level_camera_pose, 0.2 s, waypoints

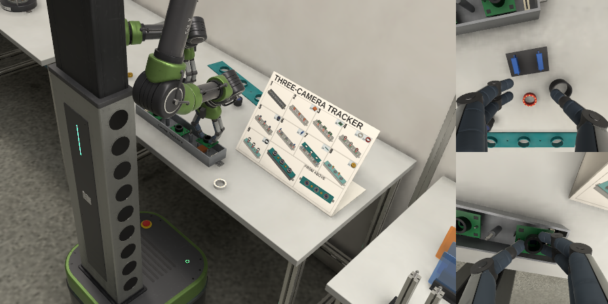R 11 1055 1363, 2 100 -2, 90 -3 -44, 21, tips 0 -19 145, 12 19 146, -12 20 147. L -87 1021 1686, 0 100 0, -50 0 87, 59, tips 0 39 146, 12 -37 147, -12 -38 147. Base. Camera 1123, 5 63 77, 100 -8 0
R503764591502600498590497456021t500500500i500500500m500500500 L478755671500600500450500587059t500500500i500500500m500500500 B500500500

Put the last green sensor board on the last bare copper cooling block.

R499767592501600499586499450006t500511496i500493498m500490497 L478755671500600500450500587060m500499500
